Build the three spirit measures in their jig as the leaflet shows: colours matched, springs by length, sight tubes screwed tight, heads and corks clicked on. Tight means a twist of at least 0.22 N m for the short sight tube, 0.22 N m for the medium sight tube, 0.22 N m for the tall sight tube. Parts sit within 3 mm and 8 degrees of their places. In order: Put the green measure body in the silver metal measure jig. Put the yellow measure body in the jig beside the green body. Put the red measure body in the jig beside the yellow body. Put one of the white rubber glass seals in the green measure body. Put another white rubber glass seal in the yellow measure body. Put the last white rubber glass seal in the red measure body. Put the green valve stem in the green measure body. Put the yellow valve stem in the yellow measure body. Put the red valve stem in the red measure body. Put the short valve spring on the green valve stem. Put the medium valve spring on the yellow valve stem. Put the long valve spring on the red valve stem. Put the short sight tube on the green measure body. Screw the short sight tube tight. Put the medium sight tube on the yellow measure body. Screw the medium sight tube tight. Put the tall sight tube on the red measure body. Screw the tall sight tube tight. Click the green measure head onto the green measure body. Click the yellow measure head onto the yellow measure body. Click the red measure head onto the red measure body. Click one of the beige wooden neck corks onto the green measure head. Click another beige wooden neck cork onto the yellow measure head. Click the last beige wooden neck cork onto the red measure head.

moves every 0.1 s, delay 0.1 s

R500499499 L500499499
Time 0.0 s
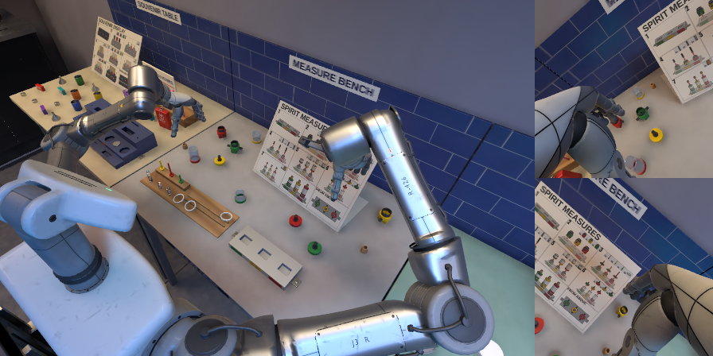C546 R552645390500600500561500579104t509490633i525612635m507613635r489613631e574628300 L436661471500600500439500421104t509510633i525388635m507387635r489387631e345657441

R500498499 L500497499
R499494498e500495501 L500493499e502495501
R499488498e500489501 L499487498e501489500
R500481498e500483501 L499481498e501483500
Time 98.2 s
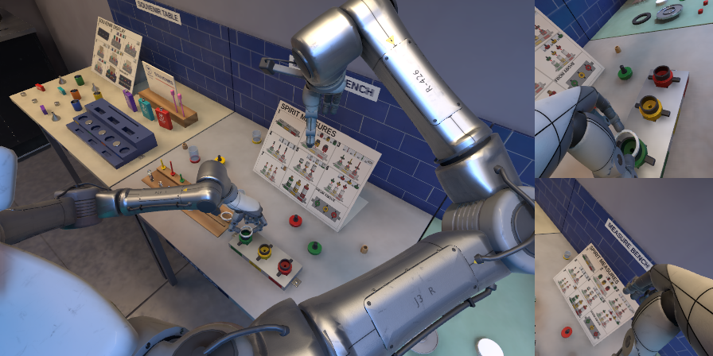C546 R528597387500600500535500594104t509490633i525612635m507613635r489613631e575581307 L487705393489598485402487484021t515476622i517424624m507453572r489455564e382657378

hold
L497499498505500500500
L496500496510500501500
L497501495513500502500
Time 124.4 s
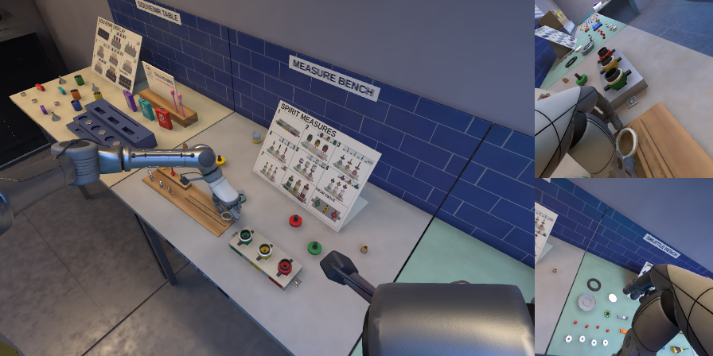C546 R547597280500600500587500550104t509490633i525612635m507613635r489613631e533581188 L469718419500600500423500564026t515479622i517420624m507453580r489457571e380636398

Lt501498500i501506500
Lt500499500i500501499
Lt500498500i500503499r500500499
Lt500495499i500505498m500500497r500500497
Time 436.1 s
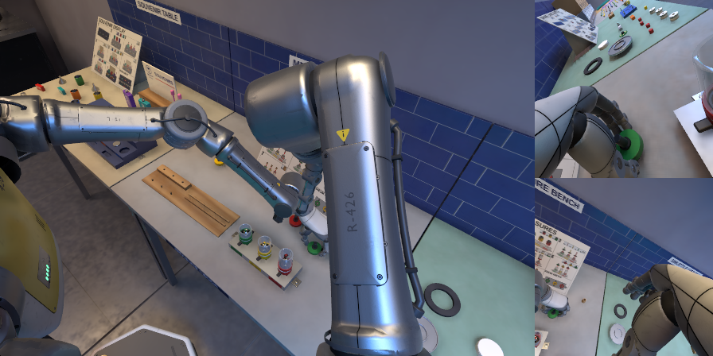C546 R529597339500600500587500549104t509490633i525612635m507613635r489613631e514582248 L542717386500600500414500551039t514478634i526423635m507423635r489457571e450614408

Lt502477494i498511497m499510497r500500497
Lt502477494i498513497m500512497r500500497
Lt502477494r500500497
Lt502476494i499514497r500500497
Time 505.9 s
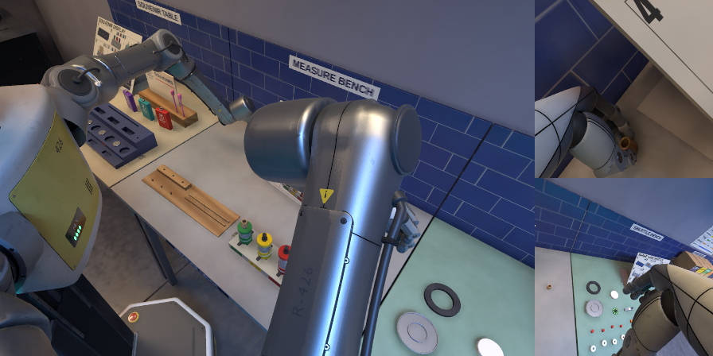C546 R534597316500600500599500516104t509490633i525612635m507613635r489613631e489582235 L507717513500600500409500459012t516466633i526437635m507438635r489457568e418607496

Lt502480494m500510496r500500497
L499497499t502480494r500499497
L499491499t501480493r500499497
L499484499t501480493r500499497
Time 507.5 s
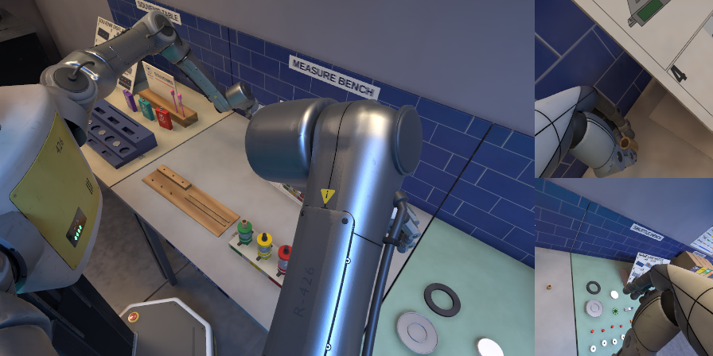C546 R535597316500600500599500516104t509490633i525612635m507613635r489613631e489582235 L503702514500600500407500463012t516466634i526437636m507438635r488453560e413593499

L454470495499517500500t501480493
L464474477499519500500t501480493
L477479461499519500500t501480493
L491485449499517500500t501480493
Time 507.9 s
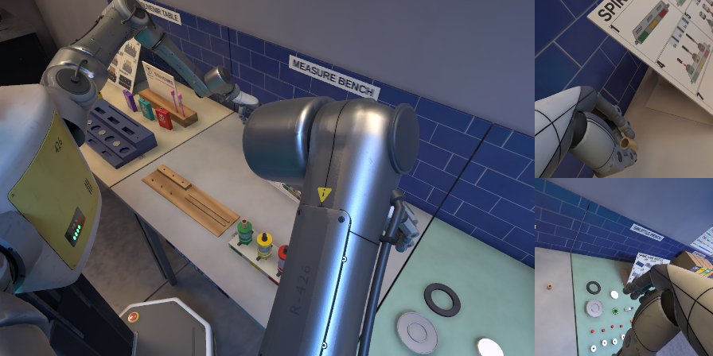C546 R534597316500600500599500516104t509490633i525612635m507613635r489613631e489582235 L486690513501600501401501484012t516466634i526437636m507438635r488453560e395583501

L501489444499514500500t501480493
L506492442499513500500t500480493
L508493442499513500500t500480493
L507494442499513500500t500480493
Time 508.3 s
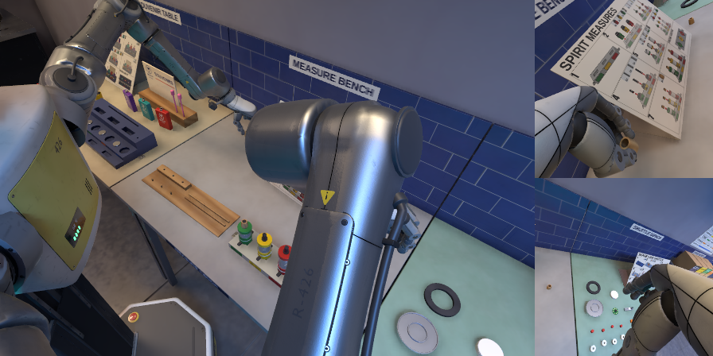C546 R535597316500600500599500516104t509490633i525612635m507613635r489613631e489582235 L485685491501600501400501506012t516466634i526437636m507438635r488453560e393578500

L507494442499512500500t500480493
L508493442499512500500t500480493e527496497
L508493443499512500500t500480493e530495496
L509493443499512500500t500480493e533495495
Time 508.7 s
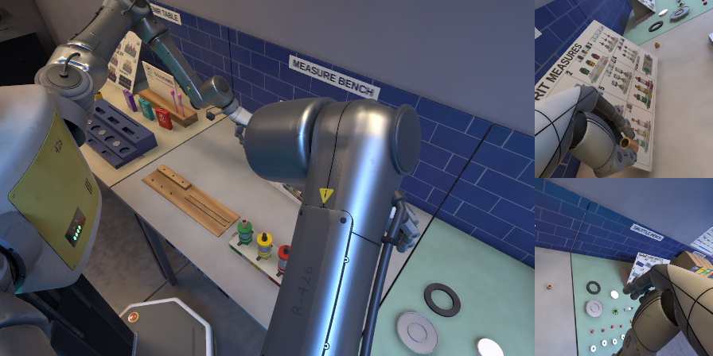C546 R534597316500600500599500516104t509490633i525612635m507613635r489613631e489582235 L488683468501600500403501523012t516466634i526437636m507438635r488453560e401576499

L508493442499512500500t500480493
L508493443500513499500t500480493
L508493443500513499500t500480493
L508493443500512500500t500480493
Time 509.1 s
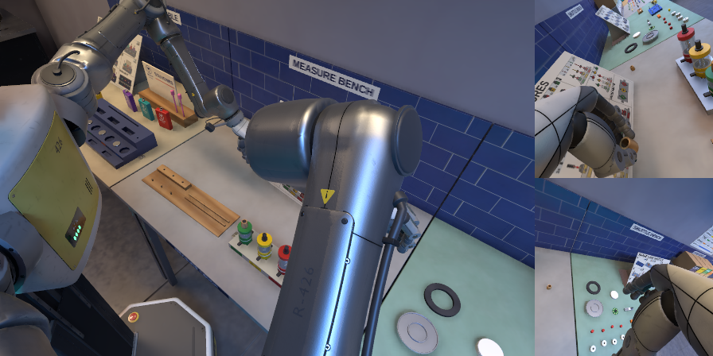C546 R535597316500600500599500516104t509490633i525612635m507613635r489613631e489582235 L492680445502600499408502540012t516466634i526437636m507438635r488453560e414575497

L508493443499512500500t500480493e544497484
L508493443499512500500t500481493
L508493443499512500500t500481493
L508493443500512499500t500480493
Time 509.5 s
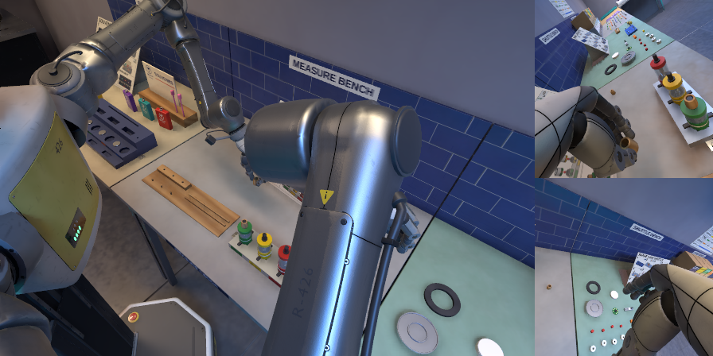C546 R535597316500600500599500516104t509490633i525612635m507613635r489613631e489582235 L495678421502600498416502555012t516466634i526437636m507438635r488453560e431574490

L507493443500512499500t500480494
L507493443500512499500t500480494
L508494444499512500500t500480493e544497465
L508499448499511500500t500480493
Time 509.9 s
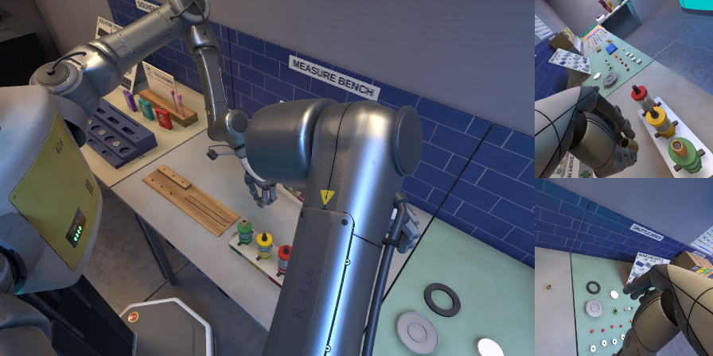C546 R535597316500600500599500516104t509490633i525612635m507613635r489613631e489582235 L499675398502600498427502568012t516466634i526438636m507438635r488453560e449573479

L506506455499510499500t500480493
L503514473500506499500t500480493
L500518490t500480493
L498513500t499480493
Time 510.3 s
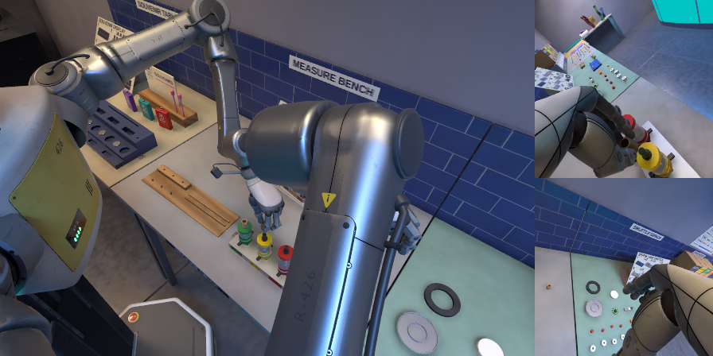C546 R535597316500600500599500516104t509490633i525612635m507613635r489613631e489582235 L502678379502600498437503578012t516466634i526438636m507438635r488453560e463575467

Lt499480493
Lt499480493
L499499500t499480493
L499500499t499480493
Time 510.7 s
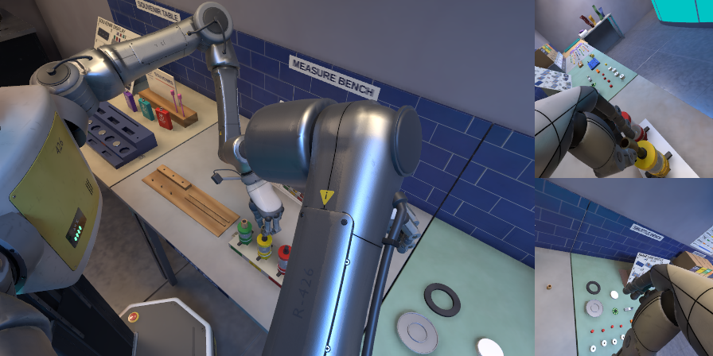C546 R534597316500600500599500516104t509490633i525612635m507613635r489613631e489582235 L501681380502600498437503578012t516466634i526438636m507438635r488453560e463579467

L499503500498500500500t499480493
L499506501t499480493
L499507501498500500500t499480493
L499506500t499480493
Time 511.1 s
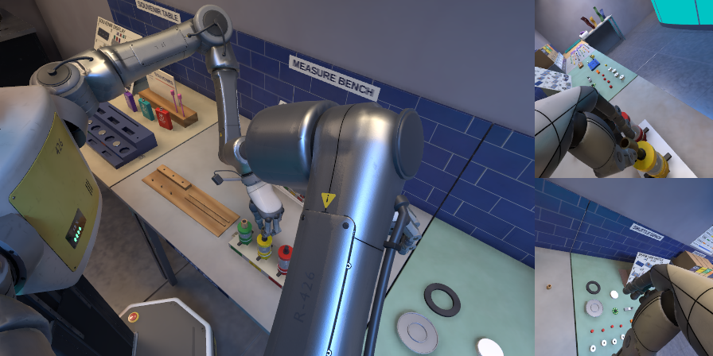C546 R535597316500600500599500516104t509490633i525612635m507613635r489613631e489582235 L501683379502600496437504578012t516466634i526438636m507438635r488453560e463582469

L499504500t499480493
Lt499480493
Lt499480493
Lt499480493
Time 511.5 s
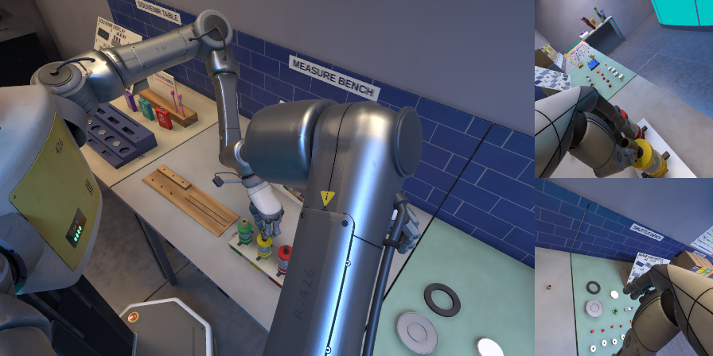C546 R535597316500600500599500516104t509490633i525612635m507613635r489613631e489582235 L501685379502600495437505578012t516466634i526438636m507438635r488453560e463584469

Lt499480493
Lt499480493
L498499501t499480493
Lt499480493
Lt499481493i498511496
Lt499481493
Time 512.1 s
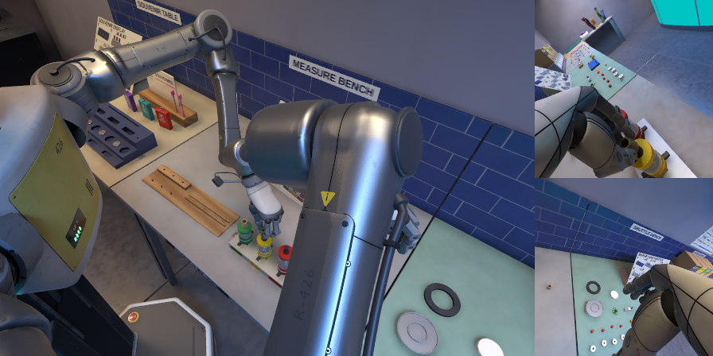C546 R535597316500600500599500516104t509490633i525612635m507613635r489613631e489582235 L501685379502600495437505578012t516466634i526438636m507438635r488453560e462584469

Lt499480493
Lt499480493
L498503500t499481493
L498509500t498481493
L499512500t498481493
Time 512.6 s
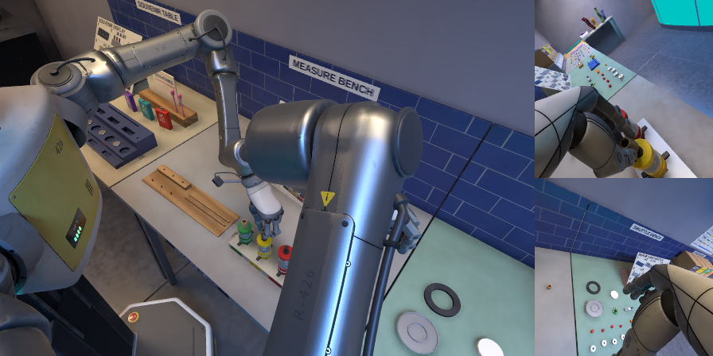C546 R535597316500600500599500516104t509490633i525612635m507613635r489613631e489582235 L501685379502600495437505578012t516466634i526438636m507438635r488453560e462585469

L499511501t498481494
L499507501t498481494
Lt498481494
Lt498481493
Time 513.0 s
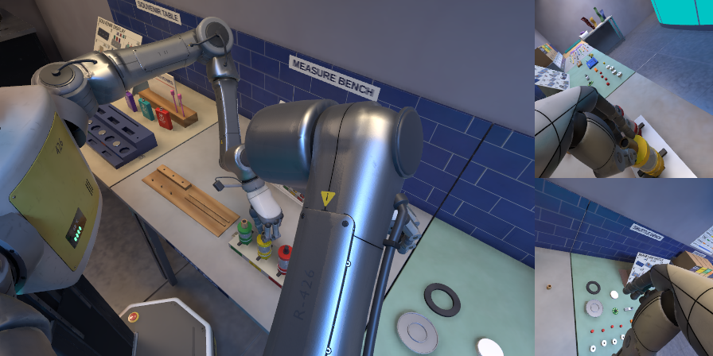C546 R535597316500600500599500516104t509490633i525612635m507613635r489613631e489582235 L501689379502600495437505578011t516466633i526438635m507438635r488453560e463589469

Lt498480493
Lt498481494
L498501501t498481494
L498499501t498481494
L498497501t498481493
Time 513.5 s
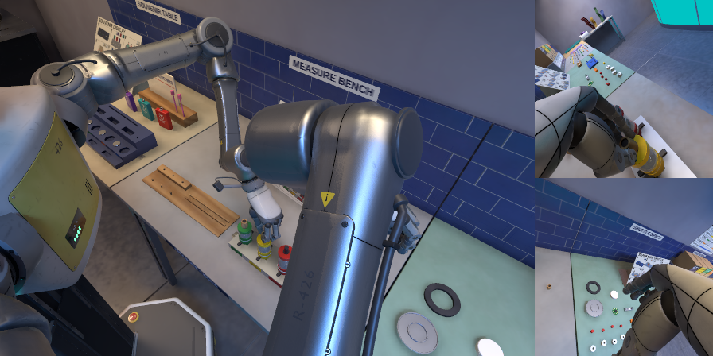C546 R535597316500600500599500516104t509490633i525612635m507613635r489613631e489582235 L501689379502600495437505578011t516466633i526438635m507438635r488453560e463589469

L499496501t498480493
L499496500t498480493
Lt498480493
L498498500t498480493
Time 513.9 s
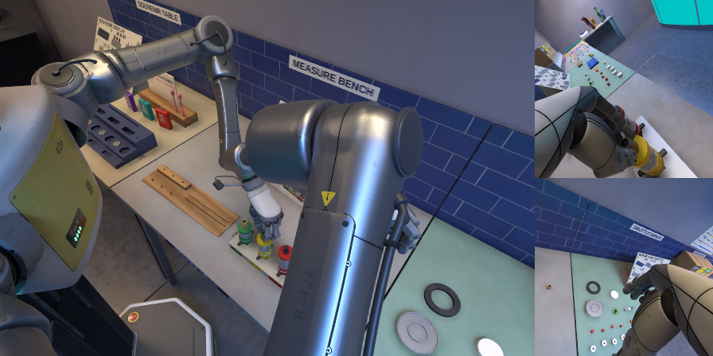C546 R535597316500600500599500516104t509490633i525612635m507613635r489613631e489582235 L501688380502600495437505578012t516466634i526438635m507438635r488453560e462588470

Lt498480493
Lt498480493
Lt498480493
L499500500t498480493
L499502500t498480493
L499503500t498480493
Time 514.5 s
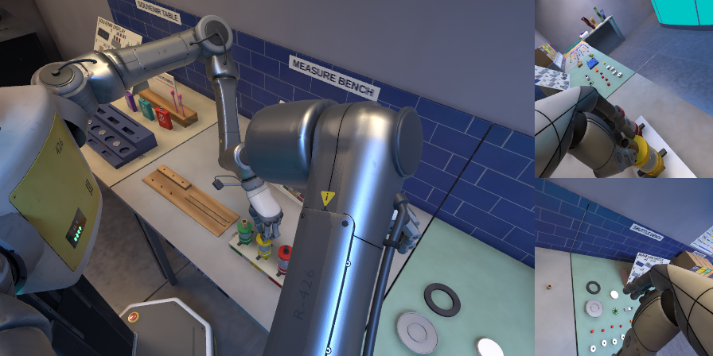C546 R535597316500600500599500516104t509490633i525612635m507613635r489613631e489582235 L501688380502600495437505578012t516466634i526438635m507438635r488453560e462588470

Lt498480493
Lt498480493
Lt498481493
Lt498481493
Lt499490497i499505498m500505498
Lt500500501i500500501m500501500
Lt500501500i500499500m500499500
hold
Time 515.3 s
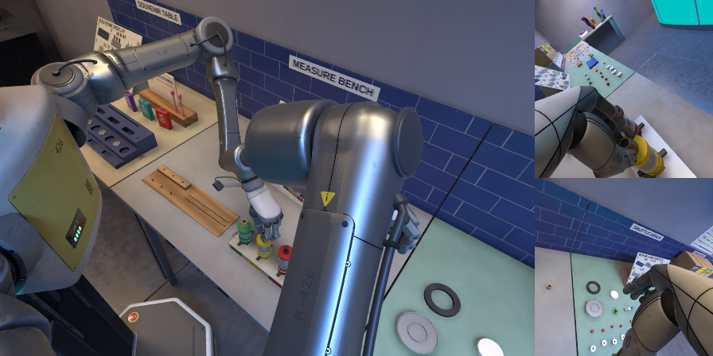C546 R535597316500600500599500516104t509490633i525612635m507613635r489613631e489582235 L501689379502600495437505578014t516468634i526437636m507438636r488453560e462589470

Lt500500499i500499499m500499499
Li500499500m500499500
Lt499504500i500495500m500495500
Lt499509501i499488500m500487500r500502505
Lt498510501i499488500m500486500r500501505
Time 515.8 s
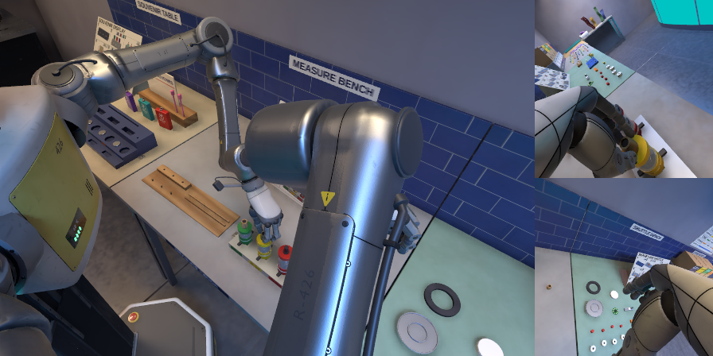C546 R535597316500600500599500516104t509490633i525612635m507613635r489613631e489582235 L501689380502600495437505578018t515469633i526434636m507435635r488453560e462589470

Lt499506500m500492500r500501506
Lt500502500r501501505
Lt500499500r501501505
L499493500r500501504
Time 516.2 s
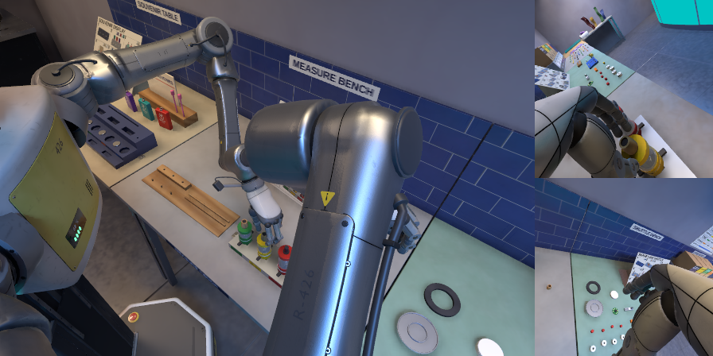C546 R535597316500600500599500516104t509490633i525612635m507613635r489613631e489582235 L501689379502600495437505578039t514478634i525423636m507422635r489455567e462589470

L499481500r500501502e502480496
L507474498500497500500t500499500
L521474495500492500500
L536483491501486501500
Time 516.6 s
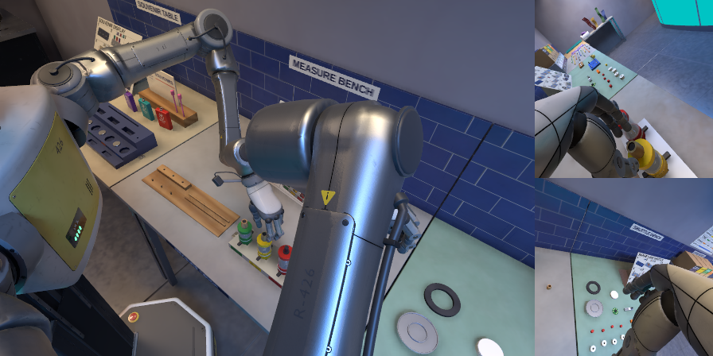C546 R535597316500600500599500516104t509490633i525612635m507613635r489613631e489582235 L502683379502600495436505577038t514477634i525422636m507422635r489456571e463582469

L546494488501482501500
L550503487501481500500
L551505487501480500500e525504464
L550505488501480499500e525504460
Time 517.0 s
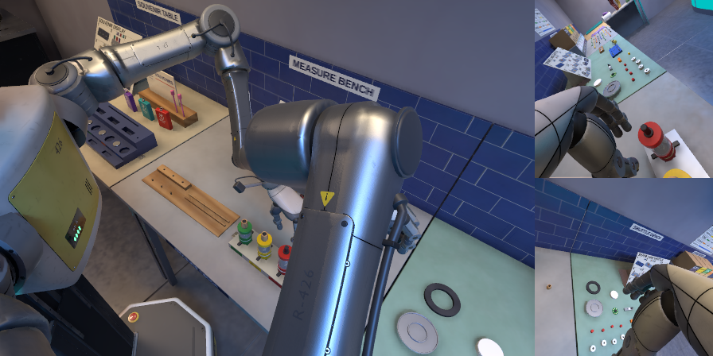C546 R535597316500600500599500516104t509490633i525612635m507613635r489613631e489582235 L520680375501600496420503560038t514476634i525422636m507422635r489457571e470579458

L550505488501480499500
L550505488501480499500
L550505488501480499500
L548505491501480499500e517509456
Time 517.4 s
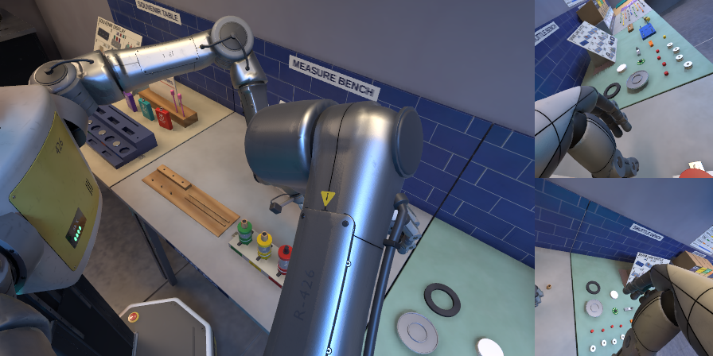C546 R534597316500600500599500516104t509490633i525612635m507613635r489613631e489582235 L541682370501600498407502536038t514476634i525422636m507422635r489457571e480580442

L546506496501480499500e515511456
L542507502501480499500e512514460
L538508508501480499500
L535509515501480499500
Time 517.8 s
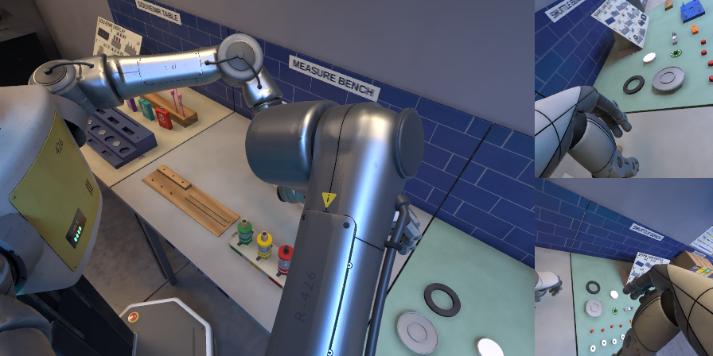C546 R535597316500600500599500516104t509490633i525612635m507613635r489613631e489582235 L560685367500600499400500508038t514476634i525422636m507422635r489457571e485583425

L532509521501480499500
L528511526501480500500
L525511531501480500500e501526480
L520516531501482499500e502532480
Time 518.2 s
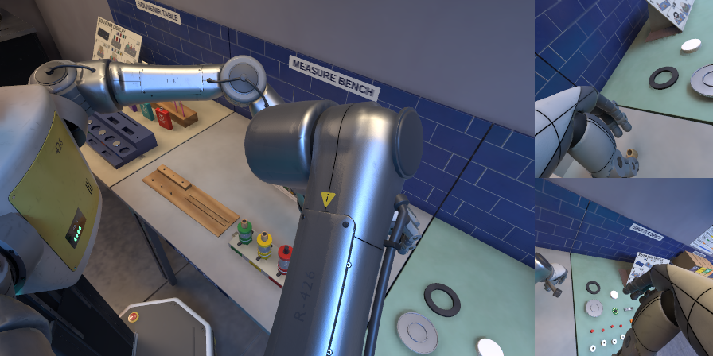C546 R535597316500600500599500516104t509490633i525612635m507613635r489613631e489582235 L574689374500600499402499480038t514476634i525422636m507422635r489457571e487591416

L515524527501485499500
L508530519501490499500e496547484
L502529511501495499500e495545487
L498521505
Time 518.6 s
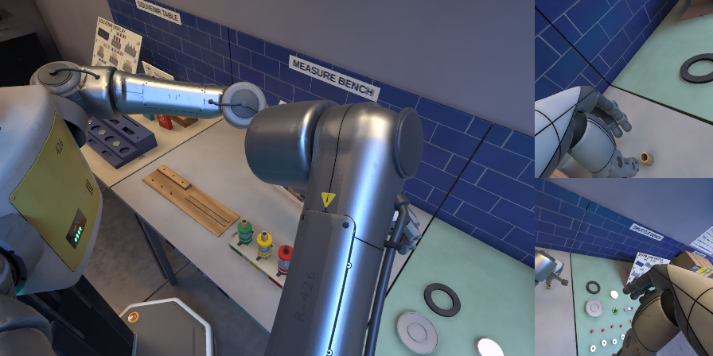C546 R535597316500600500599500516104t509490633i525612635m507613635r489613631e489582235 L582698384499600499408499460038t514476634i525422636m507422635r489457571e487604410

L497510502
hold
hold
hold
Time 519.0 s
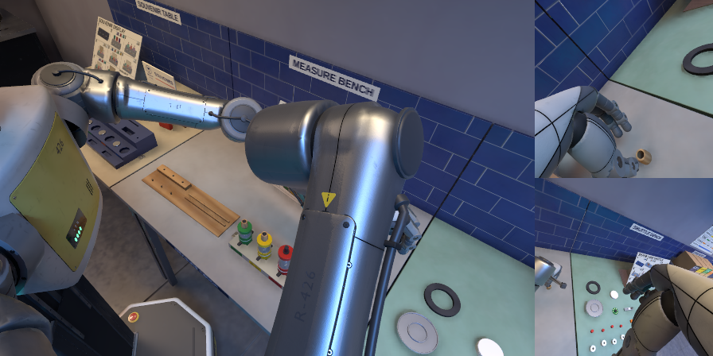C546 R535597316500600500599500516104t509490633i525612635m507613635r489613631e489582235 L582704385500600500409500459038t514476634i525422636m507422635r489457571e485611408

hold
hold
L497499502
hold
hold
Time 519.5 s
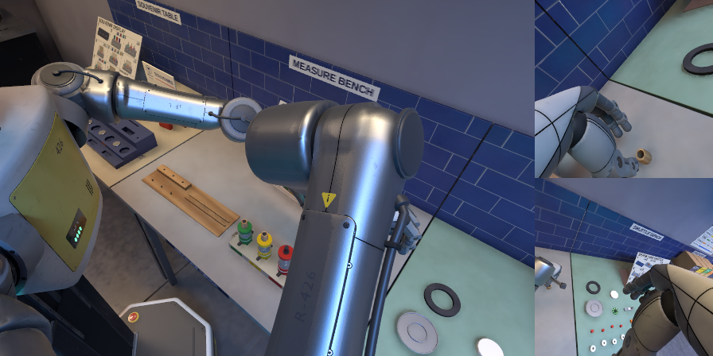C546 R535597316500600500599500516104t509490633i525612635m507613635r489613631e489582235 L582704386500600500409500459038t514476634i525422636m507422635r489457571e485611408

L497498501
hold
L497500501
L497507501
L496515500
L496520500
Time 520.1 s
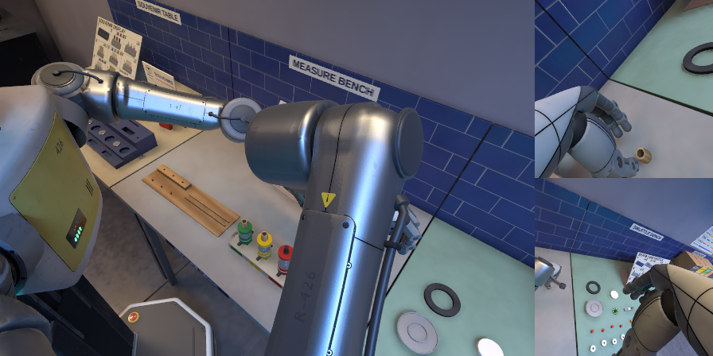C546 R535597316500600500599500516104t509490633i525612635m507613635r489613631e489582235 L582705386500600500409500459038t514476634i525422636m507422635r489457571e485612408

L496521500
L497518501
L497515501
L496508501
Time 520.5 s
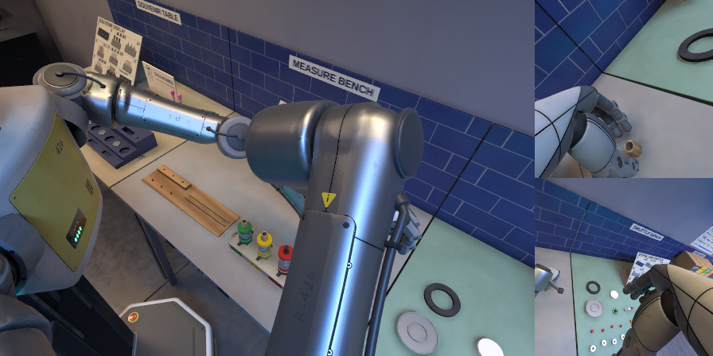C546 R535597316500600500599500516104t509490633i525612635m507613635r489613631e489582235 L582714385500600500409500459038t514476634i525422636m507422635r489457571e482622403

hold
hold
hold
hold
